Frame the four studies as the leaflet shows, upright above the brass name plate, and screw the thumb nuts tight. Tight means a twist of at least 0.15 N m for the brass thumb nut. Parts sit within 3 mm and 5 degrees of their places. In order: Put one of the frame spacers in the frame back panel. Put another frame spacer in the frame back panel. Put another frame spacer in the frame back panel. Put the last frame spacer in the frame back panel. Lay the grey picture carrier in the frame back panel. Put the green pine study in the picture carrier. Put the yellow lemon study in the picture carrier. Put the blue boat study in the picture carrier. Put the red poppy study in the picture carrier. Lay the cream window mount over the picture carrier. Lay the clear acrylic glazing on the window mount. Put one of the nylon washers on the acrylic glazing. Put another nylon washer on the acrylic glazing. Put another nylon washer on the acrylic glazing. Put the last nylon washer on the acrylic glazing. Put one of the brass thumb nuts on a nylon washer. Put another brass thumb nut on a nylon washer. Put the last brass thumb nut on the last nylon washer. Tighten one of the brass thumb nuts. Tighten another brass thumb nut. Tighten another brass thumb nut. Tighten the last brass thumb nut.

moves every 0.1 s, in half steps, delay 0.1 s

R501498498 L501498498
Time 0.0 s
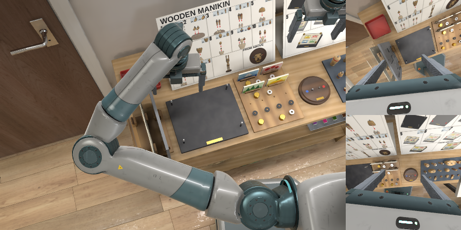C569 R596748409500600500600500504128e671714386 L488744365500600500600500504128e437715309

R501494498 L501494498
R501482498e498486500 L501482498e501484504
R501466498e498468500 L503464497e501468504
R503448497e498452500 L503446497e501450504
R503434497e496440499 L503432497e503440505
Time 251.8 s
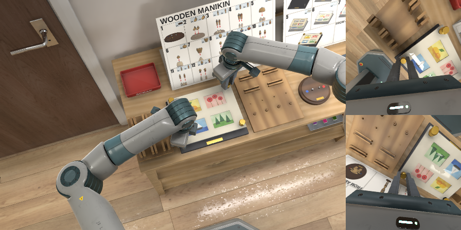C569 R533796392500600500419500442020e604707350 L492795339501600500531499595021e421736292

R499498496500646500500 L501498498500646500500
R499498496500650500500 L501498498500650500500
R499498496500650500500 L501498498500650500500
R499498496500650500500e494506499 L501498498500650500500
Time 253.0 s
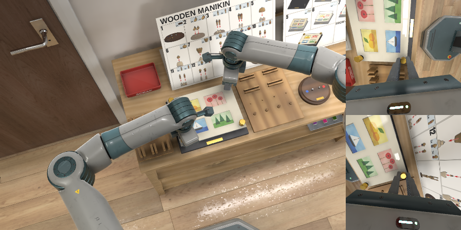C569 R533796392500600499536500593020e604706350 L492795339500600499526499403021e420722295

R498498499502652500500 L501498498500650500500e502472508
R498498499502650500500 L501498498500650500500
R498498499502650501500e492498502 L501498498500650500500
R498498499502650501500 L501498498500650500500
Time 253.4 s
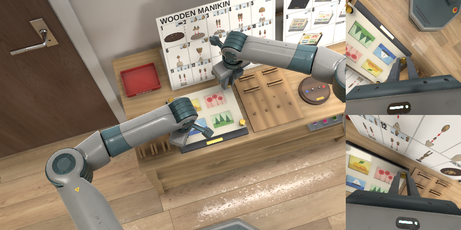C569 R533796392500600500593500536020e603705350 L492795339499600500446499416021e420718296

R498498499500650502500 L501498498500650500500
R500498498500650500500e493498497 L501498498500652500500e501478504
R500498500500650500500 L501498498500652500500
R500498500500650500500 L500498498500652500500
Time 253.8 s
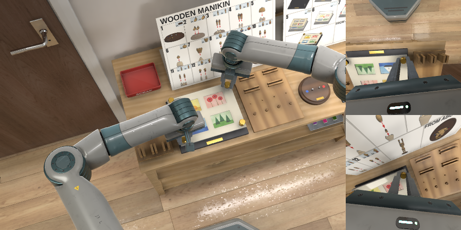C569 R533796392500600500590500456020e603704350 L492795339499600500401499483021e420715297

R500498500500650500500e492496500 L500498498500650500500
R500498500502630500500 L500498498500628500500
R500498498502588500500 L500498498500586500500
hold
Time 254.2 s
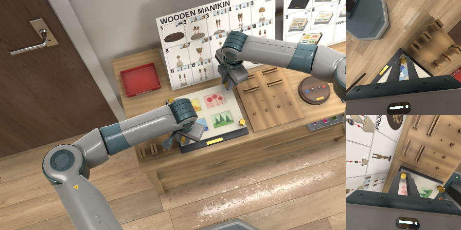C569 R533796392500600500543500409020e603704350 L492795339500600501412499548021e420713297

hold
hold
hold
hold
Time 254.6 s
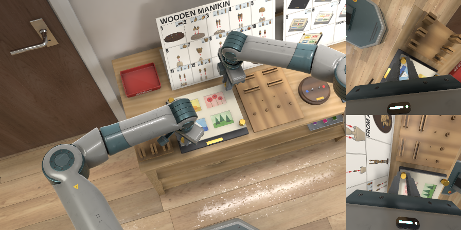C569 R533796392500600500531500405020e603703350 L492795339500600501419499559021e420713297

R500498498500500500515 L500498498500500500515
R500498498500500500508 L500498498500500500508
hold
hold
R501498498500478502500 L501498498500480500500
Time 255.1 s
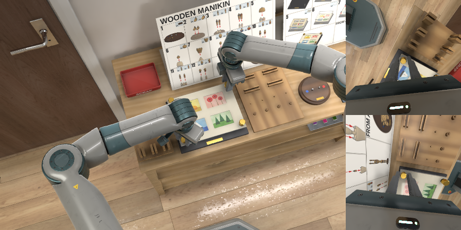C569 R532796392500600500531500405028e603703350 L492795339500600501419499559029e420713297

R501498498500436502500 L501498498500436500500
R501498498500394500500e498508499 L501498498500394500500
R500498498500366500500 L501498498500366500500
R500498498500356500500 L500500498500356500500
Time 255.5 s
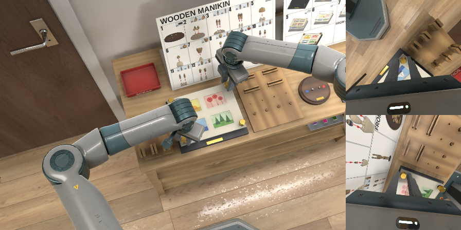C569 R533796392500600500555500416028e603704350 L492795339500600500406500535029e420714297

R500498498500352500500e494508499 L500500498500352500500e502518500
R501498498500350500500 L500498500500350500500
R502498500500350500500 L500498498500350500500
R501498498500350500500e496504499 L500498498500350500500
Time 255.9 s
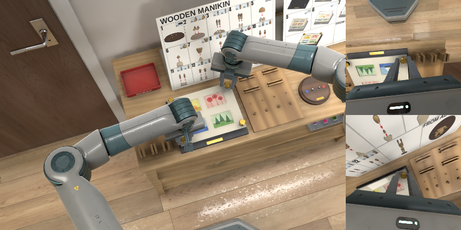C569 R533796392500600499598500482028e603705350 L492795340500600500410500457029e420716296

R500498498500350500500 L500498498500350500500
R500498498500350500500 L501498498500348500500
R500498498500350500500e494508499 L500498498500348500500
R501498498500350500500 L500500498500350500500e503524497
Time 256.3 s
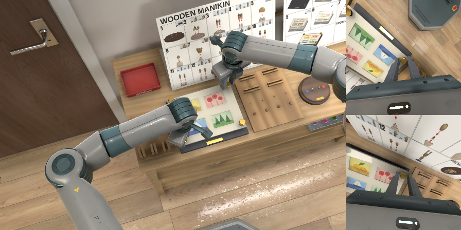C569 R533796392500600499580500560028e603706350 L492795339500600500471500404029e420720296

R501498498500350500500 L500498498500350500500
R501498498500348500500 L501498498498350500500
R501498498500348500500e494506499 L501498496498350500500e503522497
R500498500500350500500 L501498498500350500500
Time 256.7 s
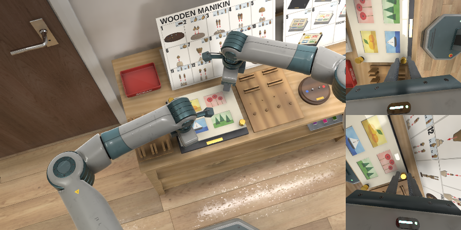C569 R533796392500600499509501600028e604707350 L492795339500600500552500414029e420724295

R500496500500350502500 L500498498500350500500
R500498498500350502500e494506501 L500500498500350500500
R500498498500350502500 L500500498500350500500e505528495
R500498498502350500500 L501498498500350500500
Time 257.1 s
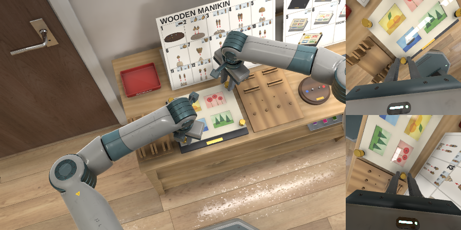C569 R533796392500600499425500566028e604707350 L492795339501600500600499490029e420729294

R500496498502350500500 L501498498500350500500
R501498496500350500500 L502498500500350500500
R501498498500350500500e496506499 L501500498500350500500e509530496
R501498498500350500500 L500498500500350500500
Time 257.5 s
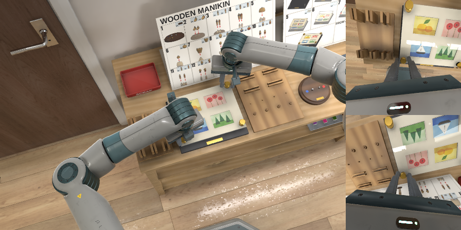C569 R533796392500600500401500490028e604708350 L492795339501600500574500567029e421734293

R500498498500362500500 L500498498500362500500
R500498498500404500500 L500498498500404500500
hold
hold
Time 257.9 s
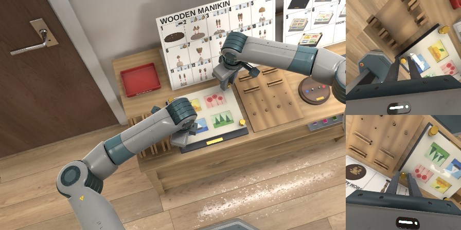C569 R533796392500600500427500432028e604708350 L492795339500600500519500598029e422737292

hold
hold
hold
R501498498500500500471 L501498498500500500471
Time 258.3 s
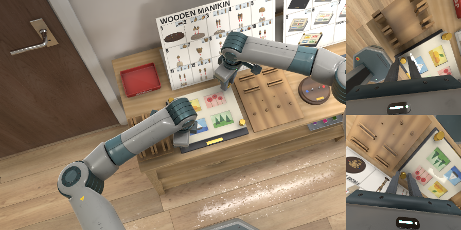C569 R533796392500600500433500426028e604708350 L492796339500600500510500599029e422737292

hold
hold
hold
R500498498500514500500 L500498498502514500500
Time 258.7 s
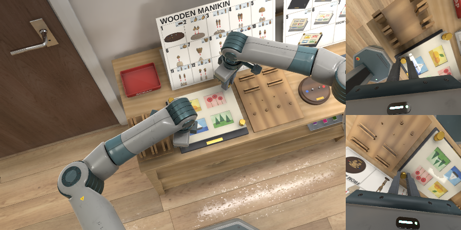C569 R533796392500600500433500426021e604708350 L492796339500600500510500599021e422737292

R500498498500554500500e492498500 L500498498502554500500
R500498498500598500500 L500498498502598500500
R499498496500630500500 L500498498500630500500
R499498496500644500500e494498499 L501498498500644500500e494466510
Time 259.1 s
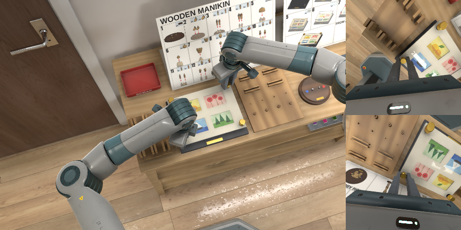C569 R533796392500600500409500460021e604708350 L492796339501600500550500587021e421735292

R499498496500648500500 L501498498500648500500
R499498496500648500500 L501498498500648500500
R499498496500650500500e494498499 L501498498500650500500
R499498496500650500500 L501498498500650500500
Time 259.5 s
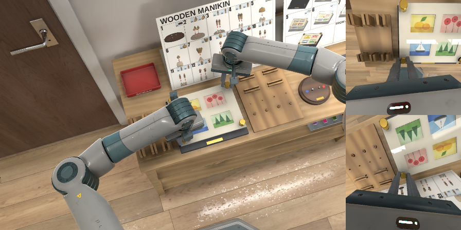C569 R533796392500600500404500529021e604707350 L492796339501600500595500533021e420731293

R499498496500650500500 L501498498500650500500
R497498497500650500500e492500500 L501498498500650500500e500472508
R497498497500650500500 L501498498500650500500
R497498497500650500500 L501498498500650500500
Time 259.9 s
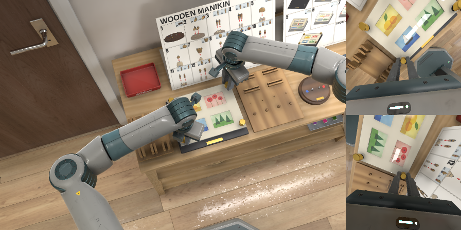C569 R533796392500600500457500590021e604707350 L492796339500600499588499452021e420727294

R497498497500650500500e492498500 L501498498500650500500
R498498499500650500500 L501498498500652500500
R498498499500650500500 L501498498500652500500e502474508
R498498499502652500500 L501498498500650500500
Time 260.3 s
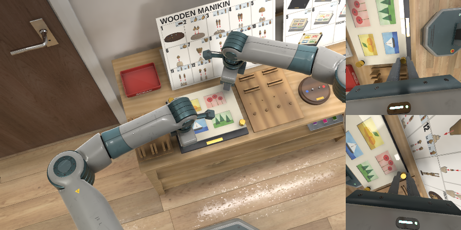C569 R533796392500600499538500593021e604706350 L492796339500600499524499403021e420723295

R498498499502652500500e494500499 L501498498500650500500
R498498499502650500500 L501498498500650500500
R498498499500650500500e492498500 L501498498500650500500
R498498499500650500500 L501498498500650500500
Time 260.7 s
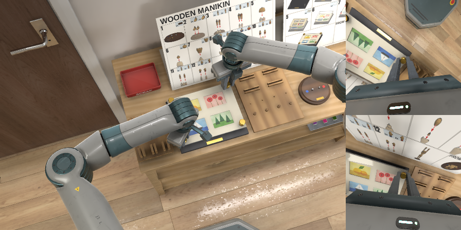C569 R533796392500600500597500524021e604706350 L492796339499600500436499423021e420718296

R498498500500650500500e490498500 L501498498500650500500
R498498500502650500500 L501498498500652500500
R500498500502650500500e494494499 L501500498500652500500
R500498500502650500500 L500500498500652500500
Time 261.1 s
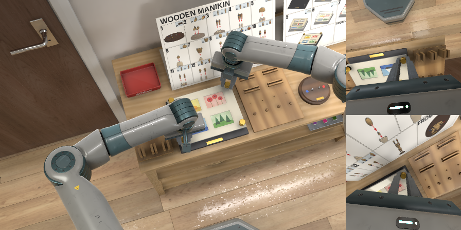C569 R533796392500600499589500454021e603705350 L492796339499600500401499485021e420716297

R500498500502644500500 L500500498500642500500
R500498500500606500500 L500500498500604500500e500488502
hold
hold
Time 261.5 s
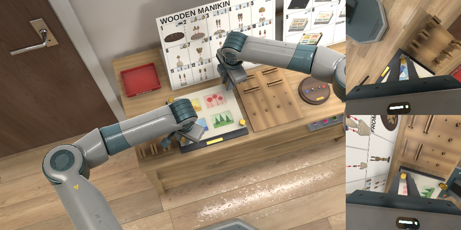C569 R533796392500600500537500407021e603705350 L492796339500600501415499553021e420713297

L500498498500508500500
hold
hold
R500498498502500500514 L500498498500500500514
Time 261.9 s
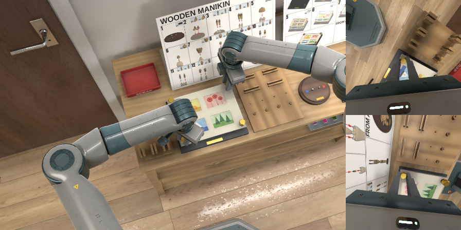C569 R533796392500600499531500405021e603705350 L492796339500600501419499558021e420712297

R500498498502500500508 L500498498500500500508
hold
hold
R501498498500492500500 L501498498500492500500
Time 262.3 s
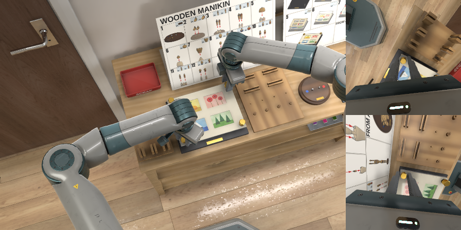C569 R532796392500600500531500405029e603704350 L492796339500600501419499558029e420712297

R501498498500454500500e496502499 L501498498500454500500
R501498498498410500500 L501500498500410500500
R501498498498374500500 L500498498500376500500
R501498498500358500500e492506502 L500500498500358500500
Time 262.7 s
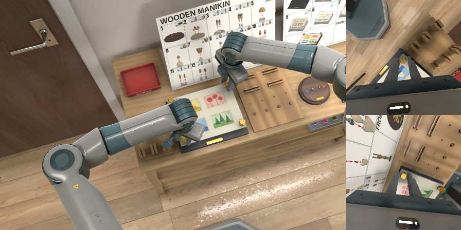C569 R533796392500600500556500417029e603704350 L492796339500600500406499533029e420713297

R500498498500352500500 L500498498500352500500e502522500
R500496498500350500500 L500498498500350500500
R500496498500350500500 L502496500500350500500
R501498498500350500500 L500498498500350500500
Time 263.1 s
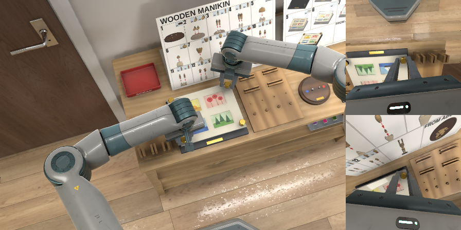C569 R533796392500600500599500484029e603705350 L492796339500600500411500455029e420716297

R501500498500350500500e494508499 L500500498500350500500e501520498
R500498498500350500500 L500500498500350500500
R500498498500350500500 L500498498500350500500
R500498498500350500500e496508499 L501498498500350500500
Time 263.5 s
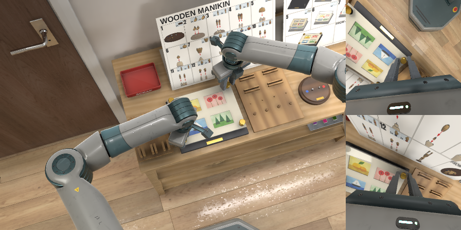C569 R533796392500600500578500562029e604706350 L492796339500600500473500404029e420719296

R501498498500350500500 L501498498500350500500
R501498498500350500500e494504499 L501498498500350500500e503522497
R501498498500350500500 L500498498500350500500
R501498498500350500500 L500500498500350500500
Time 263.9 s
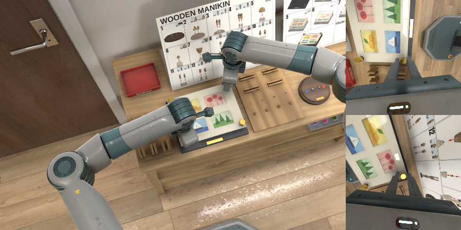C569 R533796392500600499497501600029e604707350 L492796339500600500562500421029e420724295

R500498498500350500500e492504500 L500498498500350500500
R500498498502350500500 L500500498498350500500
R500496498502350500500 L501498498500350500500e505524497
R500498498500348500500 L501498498500348500500
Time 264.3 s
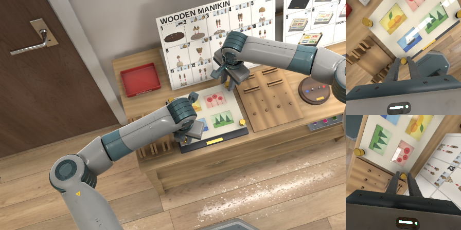C569 R533796392500600500431500573029e604707350 L492796339500600500598500482029e420727294

R500498498500350500500e498504499 L501498498500348500500
R500498498500350500500 L501498498500350500500
R500498498500350500500 L500498500500350500500
R501498498500350500500e494508501 L501500498500350500500
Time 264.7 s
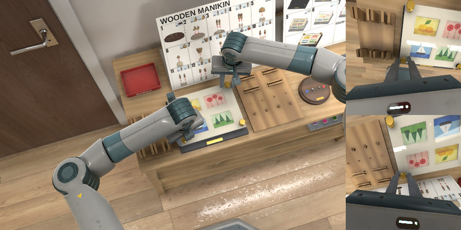C569 R533796392500600500400500498029e604707350 L492796339500600500579500561029e421731293

R501498498500352500500 L500498498500352500500e507528494
R501498498500386500500 L500498498500388500500
R500496498500432500500 L500496498502432500500
hold
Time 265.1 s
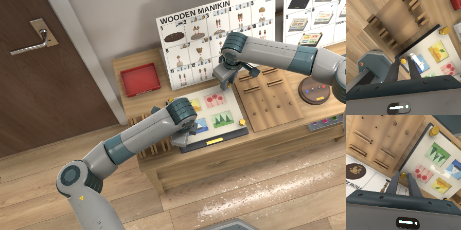C569 R533796392500600500428500431029e604707350 L492796340500600500518500598029e422736292

L501500498
hold
hold
R501498498500500500471 L500498498500500500471
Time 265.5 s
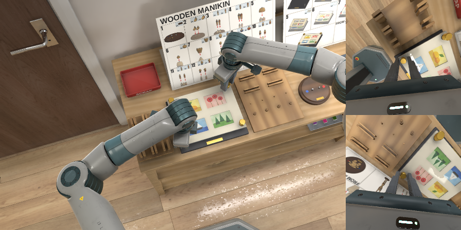C569 R533796392500600500433500426029e604707350 L492796339500600501510499599029e422737292

L500498498
hold
hold
R500498498500502500500 L500498500500504500500
R500498498500536500500 L500498500500538500500
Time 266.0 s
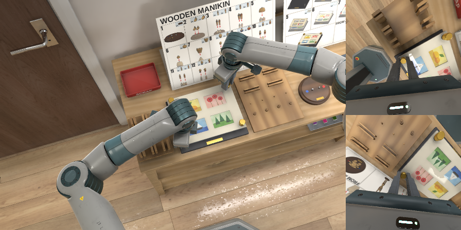C569 R533796392500600500433500426021e604707350 L492796339500600500510500599021e422737292

R500498498500582500500 L500498498500582500500
R500498498500620500500e492502500 L500498498500620500500
R500498498500640502500 L500498498500640500500
R499498496500646502500 L500498500500648500500
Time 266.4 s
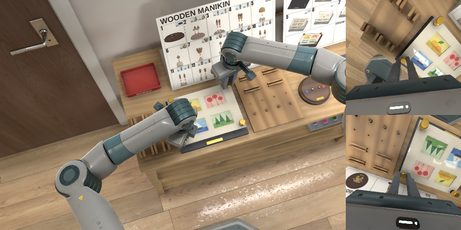C569 R533796392500600500408500461021e604708350 L492796339501600500552500586021e421735292

R499498496500650502500e492498502 L500498500500650500500
R499498496500650500500 L500498500500650500500
R499498496500650500500 L500498500502650500500e498466511
R499498496500650500500 L500498500502650500500
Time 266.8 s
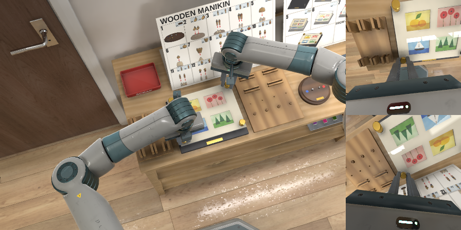C569 R533796392500600500414500550021e604707350 L492796339501600499599499510021e420729294

R499498496500650500500e494500499 L500498500502650500500
R497498497500650500500 L502498500502650500500
R497498497500650500500 L502498500502650500500
R497498497500650500500e492502500 L502498500500650500500
